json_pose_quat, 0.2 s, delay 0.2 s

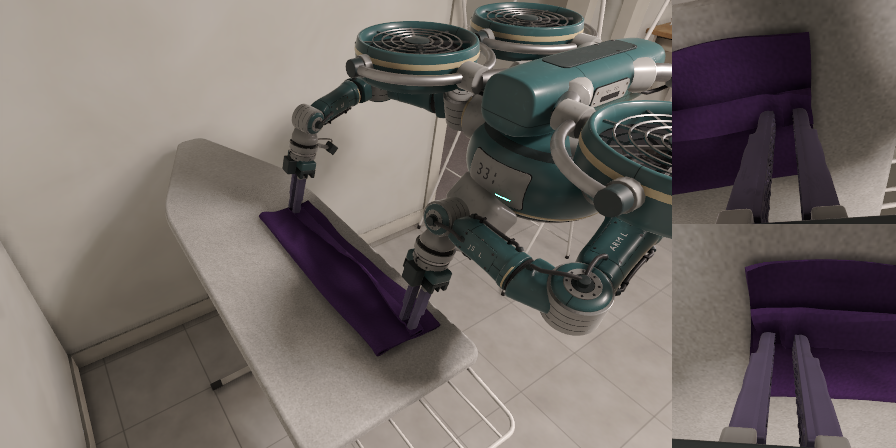R 337 -413 912, 20 -2 -98, 7 100 0, 15. L 330 27 912, 21 -1 -98, 7 100 1, 14. Camera 756 437 1585, -43 -67 -61, -84 54 0
{"right": {"position": [0.337, -0.413, 0.912], "rotation": [0.103, 0.036, 0.994, -0.004], "gripper": 0.015}, "left": {"position": [0.330, 0.027, 0.912], "rotation": [0.106, 0.037, 0.994, -0.001], "gripper": 0.014}}

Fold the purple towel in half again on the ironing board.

{"right": {"position": [0.337, -0.415, 0.912], "rotation": [0.103, 0.035, 0.994, -0.004], "gripper": 0.035}, "left": {"position": [0.329, 0.029, 0.912], "rotation": [0.104, 0.037, 0.994, 0.000], "gripper": 0.036}}
